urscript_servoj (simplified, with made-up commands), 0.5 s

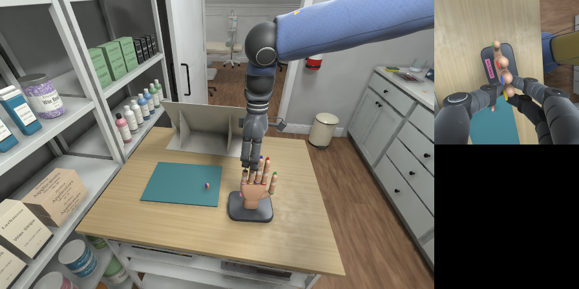R joints 124 32 -118 120 -70 28 16, 621 -136 1119, -13 -1 -99, -92 38 12, 3, tips 0 -14 176, 15 14 177, -15 9 176. Torso joints 740. Camera 143 -8 1569, 79 -2 -61, -3 -100 0
servoj([2.1602, 0.5651, -2.0579, 2.0876, -1.2277, 0.4809, 0.2769])
rq_move(250)
set_thumb([0.000, -0.014, 0.176])
set_index([0.015, 0.014, 0.177])
set_middle([-0.015, 0.009, 0.176])
set_torso([0.740])

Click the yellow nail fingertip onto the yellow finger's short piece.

servoj([2.1521, 0.5903, -2.0426, 2.0900, -1.2186, 0.4816, 0.4771])
rq_move(255)
set_thumb([0.000, -0.011, 0.175])
set_index([0.015, 0.009, 0.175])
set_middle([-0.015, 0.010, 0.176])
